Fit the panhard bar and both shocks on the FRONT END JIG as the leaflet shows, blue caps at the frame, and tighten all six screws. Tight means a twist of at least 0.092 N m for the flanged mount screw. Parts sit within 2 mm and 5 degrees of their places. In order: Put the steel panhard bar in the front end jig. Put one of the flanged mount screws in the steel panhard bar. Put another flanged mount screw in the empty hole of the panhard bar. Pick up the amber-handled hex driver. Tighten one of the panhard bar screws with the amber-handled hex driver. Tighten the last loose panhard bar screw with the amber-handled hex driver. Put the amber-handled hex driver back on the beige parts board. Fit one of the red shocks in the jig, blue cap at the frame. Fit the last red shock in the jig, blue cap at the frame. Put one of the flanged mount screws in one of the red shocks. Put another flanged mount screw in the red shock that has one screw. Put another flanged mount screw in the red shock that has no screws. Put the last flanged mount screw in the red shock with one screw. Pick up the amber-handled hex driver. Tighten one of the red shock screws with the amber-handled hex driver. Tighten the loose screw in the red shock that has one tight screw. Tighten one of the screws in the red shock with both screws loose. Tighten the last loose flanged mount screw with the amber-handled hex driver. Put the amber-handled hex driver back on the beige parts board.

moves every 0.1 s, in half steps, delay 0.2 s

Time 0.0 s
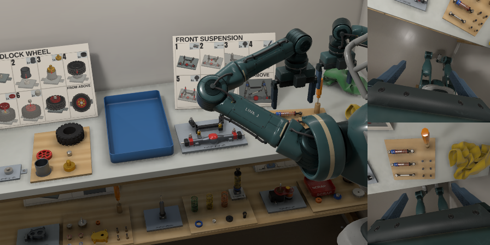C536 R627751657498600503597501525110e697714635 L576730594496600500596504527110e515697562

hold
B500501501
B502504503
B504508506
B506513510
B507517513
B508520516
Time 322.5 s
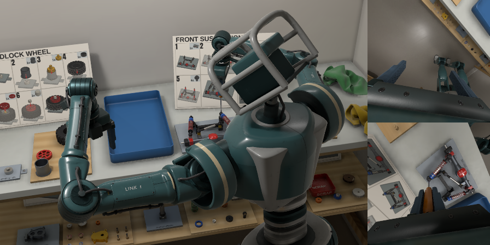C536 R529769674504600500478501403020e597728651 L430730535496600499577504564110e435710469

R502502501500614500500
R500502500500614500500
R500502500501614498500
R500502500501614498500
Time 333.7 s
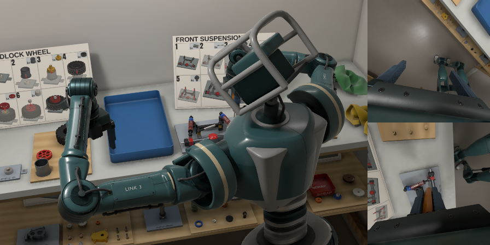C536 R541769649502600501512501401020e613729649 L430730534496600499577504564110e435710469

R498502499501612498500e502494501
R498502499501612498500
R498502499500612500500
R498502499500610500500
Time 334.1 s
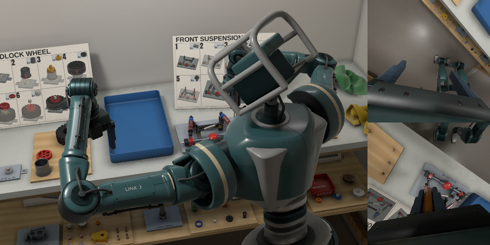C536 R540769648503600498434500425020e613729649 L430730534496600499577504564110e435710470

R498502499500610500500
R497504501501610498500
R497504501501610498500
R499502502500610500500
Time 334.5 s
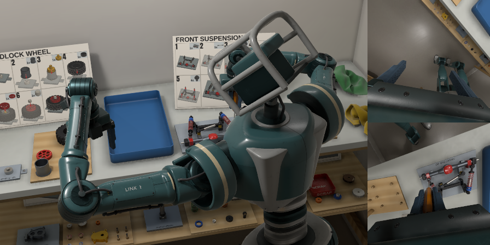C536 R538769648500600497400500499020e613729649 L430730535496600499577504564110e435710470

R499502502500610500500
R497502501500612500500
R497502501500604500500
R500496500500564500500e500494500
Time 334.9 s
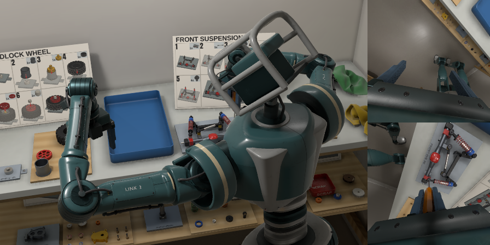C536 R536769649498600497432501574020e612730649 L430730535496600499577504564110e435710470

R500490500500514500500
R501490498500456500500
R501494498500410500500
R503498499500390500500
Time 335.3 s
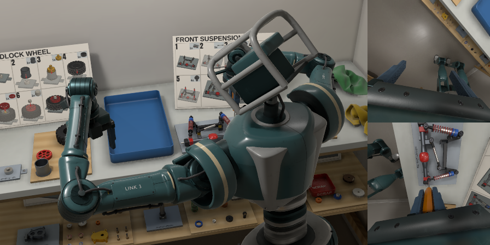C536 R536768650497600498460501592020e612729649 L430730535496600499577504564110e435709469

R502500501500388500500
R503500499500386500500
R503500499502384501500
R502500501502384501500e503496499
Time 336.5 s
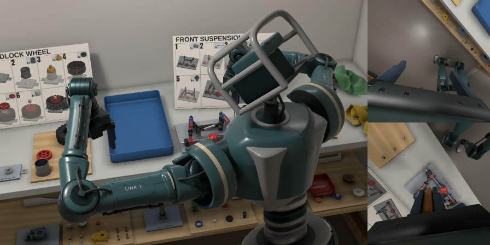C536 R541768649502600501482501402020e613729649 L430730535496600499577504564110e435709469

R499500502500386500500
R498500503500384500500
R499500502502386501500
R498500499502386501500
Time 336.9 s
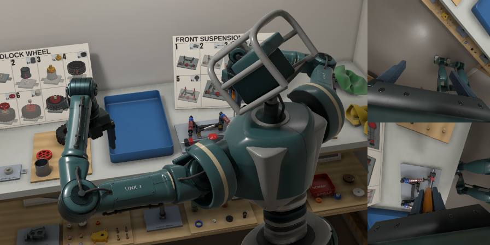C536 R541768651501600502564501423020e612729649 L430730535496600499577504564110e435709469

R498498499500386500500
R498500499501386498500e495492501
R498500499500386500500
R498500499500386500500
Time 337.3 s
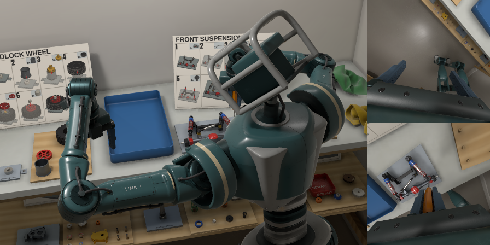C536 R540767652499600503600501498020e612729649 L430730535496600499577504564110e435709469

R498500499500386500500
R498500499500384500500
R499500497500394500500
R501502498502434501500
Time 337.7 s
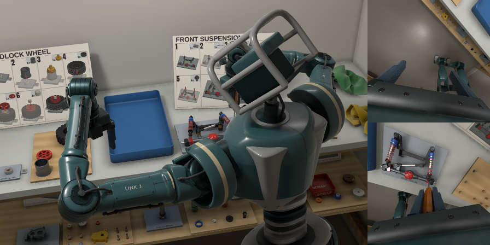C536 R537768652497600501566501575020e612728649 L430730535496600499577504564110e435709469

hold
R500500500500496500500
hold
hold
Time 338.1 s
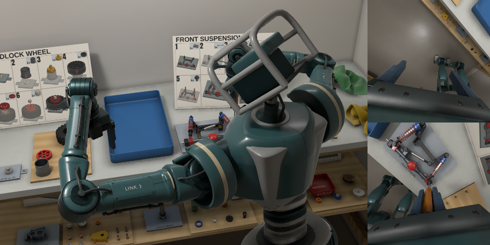C536 R537768652496600500531501595020e612729649 L430730535496600499577504564110e435709469

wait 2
R499504502
R499508502501508498500
R500506500501548498500
R502502501500590500500
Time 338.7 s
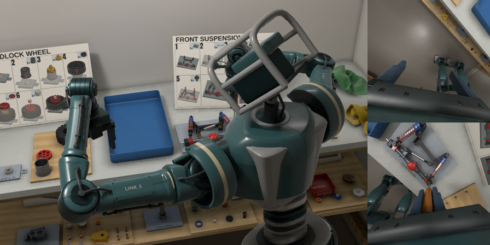C536 R537768652497600500532501595020e612729649 L430730535496600499577504564110e435709469

R502500501500610500500
R502500501500614500500e504494500
R502500501500614500500
R502500501499614502500
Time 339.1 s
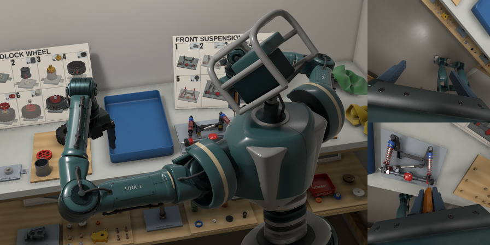C536 R538769652498600502584500555020e611729649 L430730535496600499577504564110e435709469

R503500499499614502500
R503500499500614500500
R501500498500614500500
R501500498500614500500
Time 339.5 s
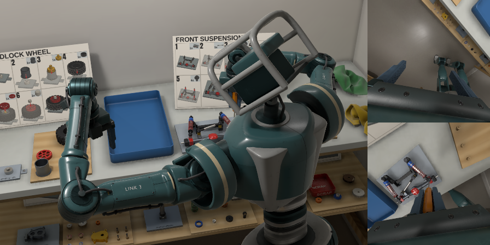C536 R540769652500600503596501471020e612729649 L430730535496600499577504564110e435710470

R501500498500614500500
R500500500500614500500
R500500500500614500500e500496500
R498500499502614501500
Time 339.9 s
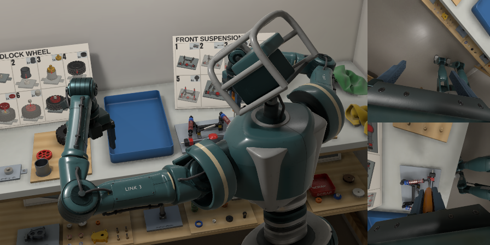C536 R541769650503600502541501409020e612730649 L430730535496600499577504564110e435710469

R499500497502616501500
R498500499502616501500
R498500499502614501500
R498500499502614501500
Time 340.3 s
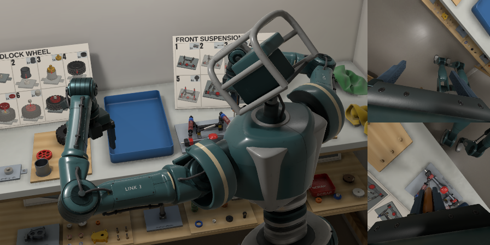C536 R540769648503600500456501410020e612729649 L430730535496600499577504564110e435710469

R498500499502614501500e497496501
R497500501500614500500
R499500502499614502500
R500500500502614501500
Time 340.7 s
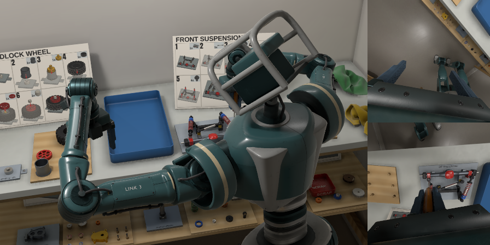C536 R538769647502600498403501475020e612730649 L430730535496600499577504564110e435710469

R498500499502614501500
R497500501500614500500
R499500502500614500500
R498498503500606500500e497496501
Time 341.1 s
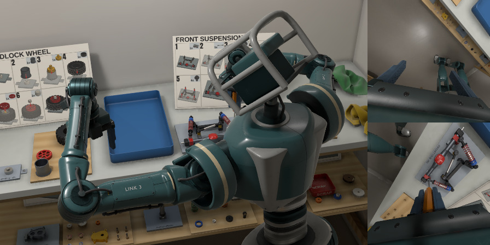C536 R537769648499600497412500548020e612730649 L430730535496600499577504564110e435710470

R499494502500566500500
R499490502500516500500
R500488500500456500500
R501488498502410501500
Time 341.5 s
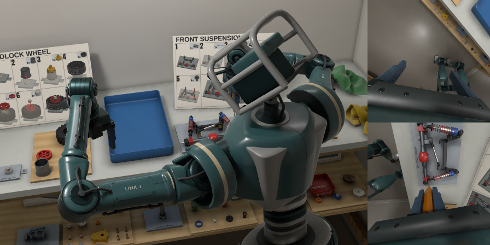C536 R536769650498600498466501594020e611730649 L430730535496600499577504564110e435709469

R502498497500390500500
R503502499501386498500
R503502499501386498500
R503500499500386500500
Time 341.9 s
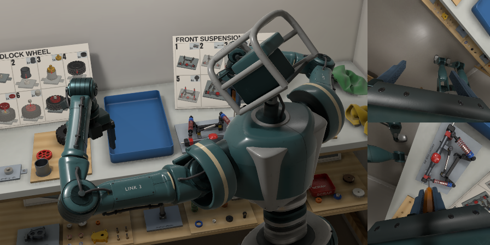C536 R536767649499600497415501553020e611730649 L430730535496600499577504564110e435709469

R502500501500386500500e507494500
R502500501500388500500
R502500501500388500500
R502500501500386500500
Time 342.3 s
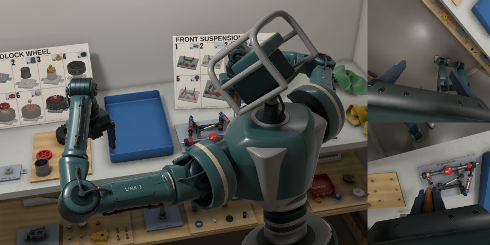C536 R538767648502600498405501470020e612729649 L430730535496600499577504564110e435710469

R502500501500386500500
R501500503500386500500
R499500502500386500500
R499500502500386500500
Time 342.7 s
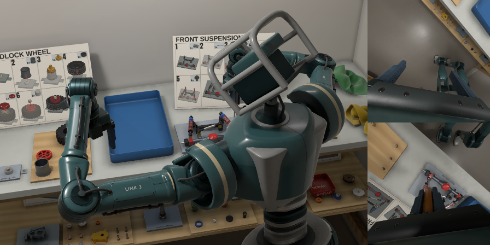C536 R540767648503600500461501408020e612729649 L430730535496600499577504564110e435710470

R499498502500386500500e497492501
R499500502500386500500
R499500502500386500500
R499500502500386500500
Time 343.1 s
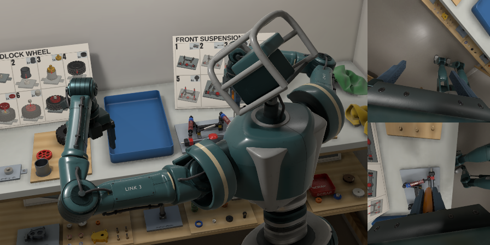C536 R541767650502600502544501410020e612729649 L430730535496600499577504564110e435710470

R499500502500386500500
R498500499500386500500
R498498499500386500500
R498498499500386500500
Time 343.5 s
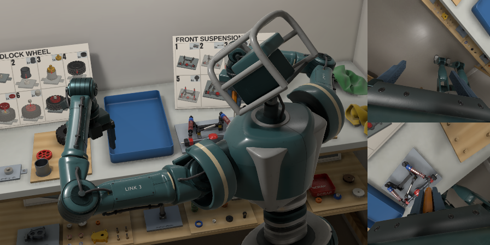C536 R540768652500600503597501476020e612729649 L430730535496600499577504564110e435710469

R498500499500386500500
R498500499500386500500e497494501
R498500499500386500500
R498498499500394500500
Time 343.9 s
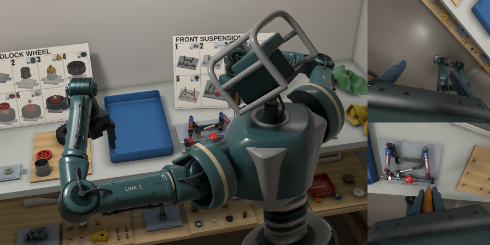C536 R538767652498600502587501549020e611729649 L430730535496600499577504564110e435710469

R498500499500434500500
R500500500502476501500
hold
hold
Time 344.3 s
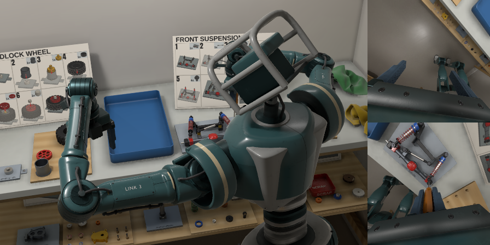C536 R537767652497600500533501594020e611729649 L430730535496600499577504564110e435710469

hold
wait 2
R500508500
R501514498498508499500
R501510498498548499500
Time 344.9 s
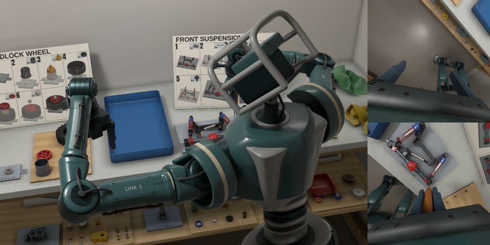C536 R537767652496600500532501595020e611729649 L430730535496600499577504564110e435710469

R500504500500590500500
R502502501500610500500
R502502501500614500500
R500502500500614500500e504496500
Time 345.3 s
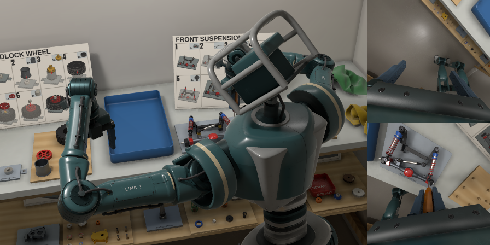C536 R538769652497600502571501571020e611730649 L430730535496600499577504564110e435710469

R500502500500614500500
R500502500500614500500
R500502500499614502500
R500502500499614502500
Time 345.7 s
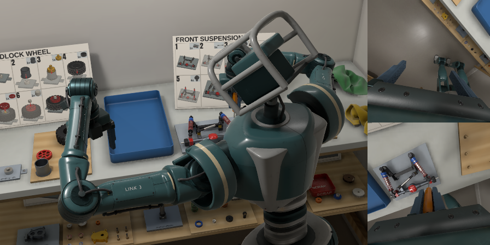C536 R540769652500600503600500492020e611729649 L430730534496600499577504564110e435710470

R500502500500614500500
R500502500500614500500
R500502500502614501500
R500502500502614501500
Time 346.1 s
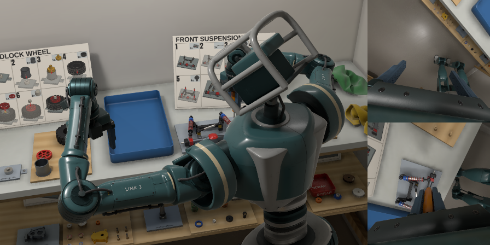C536 R541769650503600502559500419020e611730649 L430730535496600499577504564110e435710470

R500504500502614501500e503496499
R500504500502614501500
R500504500502616501500
R500504500500614500500
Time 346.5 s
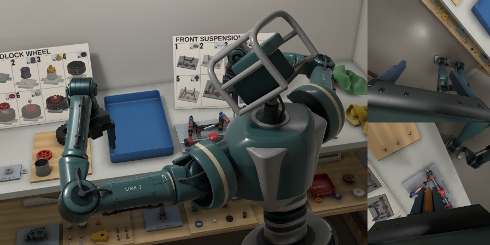C536 R540769649504600500477501403020e612730649 L430730534496600499577504564110e435710470

R500502500500614500500
R498502499501614498500
R498502499501614498500
R498502499500614500500
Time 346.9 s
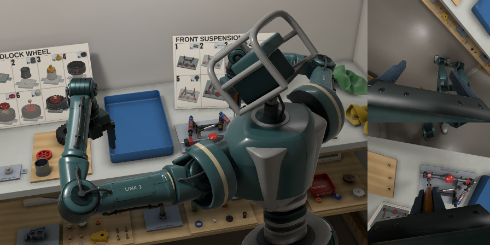C536 R539769648502600497411501455020e612730649 L430730535496600499577504564110e435710469

R500502500500614500500e500496500
R498502499500614500500
R497502501501614498500
R497500501501614498500
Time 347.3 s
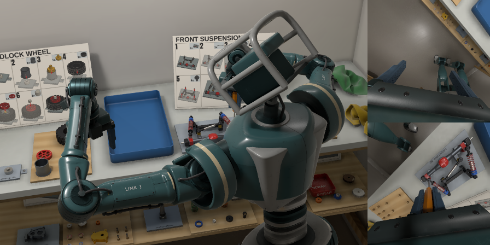C536 R537769648500600497408501538020e612731649 L430730535496600499577504564110e435710469

R499500502500606500500
R502494501500566500500
R502490501500516500500
R500488500500456500500
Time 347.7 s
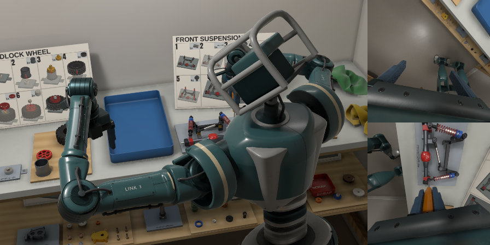C536 R536769650498600498457501590020e611731649 L430730535496600499577504564110e435710469

R501490498500408500500
R501498498500388500500
R501502498500388500500
R503502499500388500500e503496499
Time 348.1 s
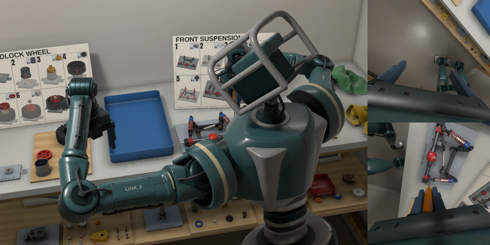C536 R536767649499600497428501569020e611731649 L430730534496600499577504564110e435710469

R503500499500386500500
R502500501500384500500
R502502501500386500500
R502500501500388500500
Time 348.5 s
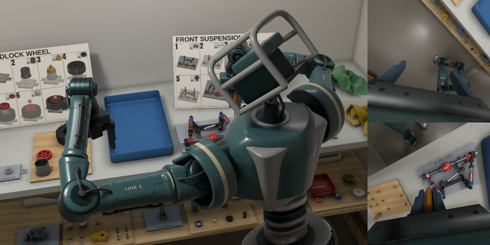C536 R538768648502600497400501490020e611730649 L430730535496600499577504564110e435709469

R502500501500386500500
R501500503500386500500
R499500502500386500500e504492500
R499500502498386499500
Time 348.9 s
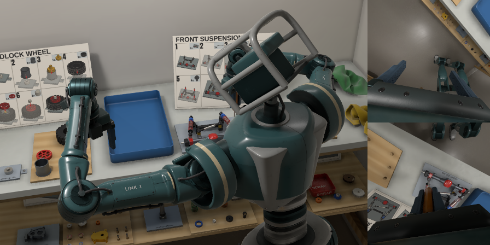C536 R540768648503600499443501418020e612730649 L430730535496600499577504564110e435709469

R499498502498386499500
R499500502500386500500
R499500502500386500500
R499498502500386500500
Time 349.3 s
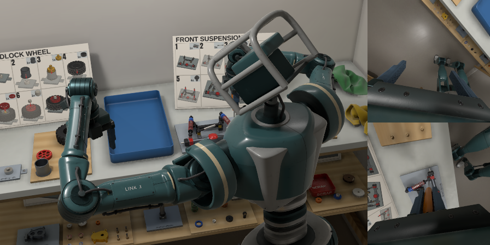C536 R541768649503600501514501401020e612729649 L430730535496600499577504564110e435710469

R497498501498386499500
R498500499498386499500
R498500499500386500500
R498500499499386502500
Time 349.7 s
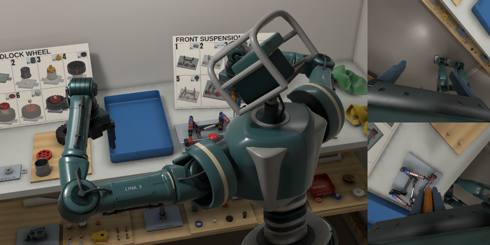C536 R540768652501600503590500456020e611730649 L430730535496600499577504564110e435710469

R498500499500386500500
R499500497500386500500e497494501
R499500497500386500500
R500500500500386500500
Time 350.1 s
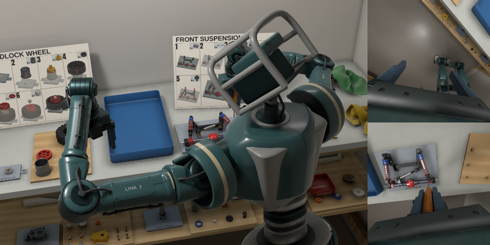C536 R539768652498600503596501529020e611730649 L430730535496600499577504564110e435710469

R500500500500394500500
R500500500500434500500
R498500499500476500500
hold
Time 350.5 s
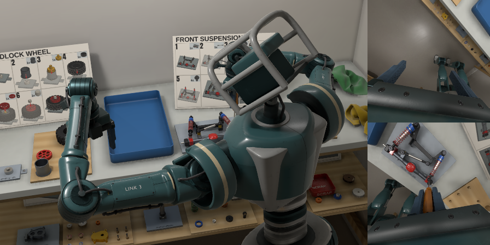C536 R537768652497600500536501593020e611729649 L430730535496600499577504564110e435710469

R500500500
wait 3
R500506500
R503510499500508500500
R502508501500548500500
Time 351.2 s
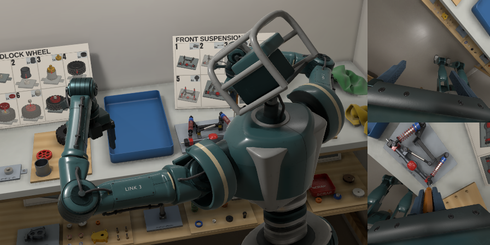C536 R537768651497600500532501595020e611730649 L430730535496600499577504564110e435710469

R500504500500590500500
R500502500498610499500
R500502500500614500500e500498500
R500500500500614500500
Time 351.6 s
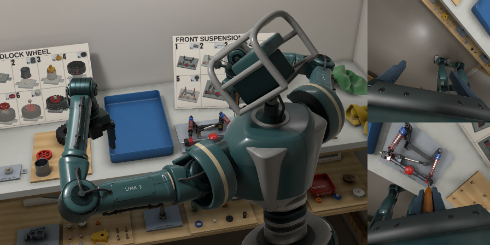C536 R537769652497600502563500578020e611730649 L430730535496600499577504564110e435710469

R500500500500614500500
R500500500499614502500
R500500500499612502500
R500502500499614502500
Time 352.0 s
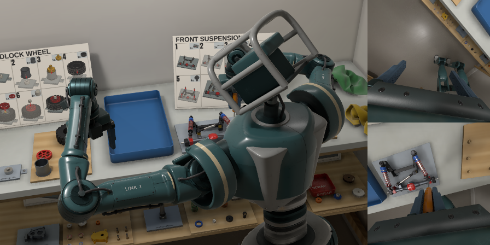C536 R539769652500600503600500503020e611730649 L430730535496600499577504564110e435709469

R500502500500614500500e500496500
R500502500502614501500
R500500500502614501500
R500500500502614501500
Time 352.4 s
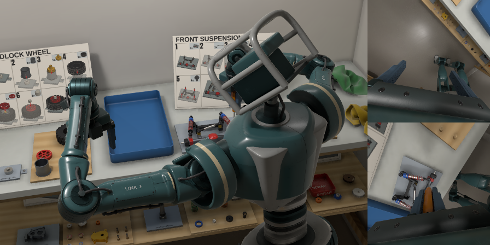C536 R540769651502600502567500426020e611730649 L430730535496600499577504564110e435709469

R500500500502614501500
R500500500502614501500
R502502501502614501500
R500502500502614501500e500496500
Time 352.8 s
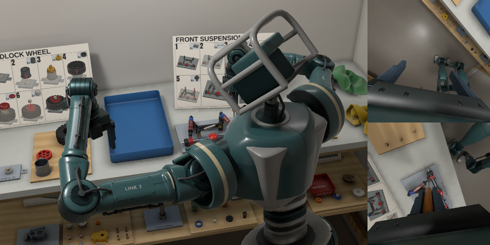C536 R540769649504600500488501401020e611731649 L430730535496600499577504564110e435709469

R500502500500614500500
R500500500500614500500
R500500500501614498500
R500500500501614498500
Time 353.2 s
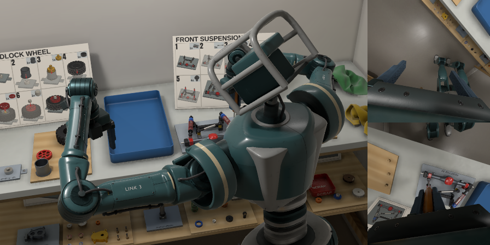C536 R539769648503600498423501436020e612731649 L430730534496600499577504564110e435710469

R500500500501614498500
R500502500501614498500
R500502500501614498500
R500502500501614498500e502494501
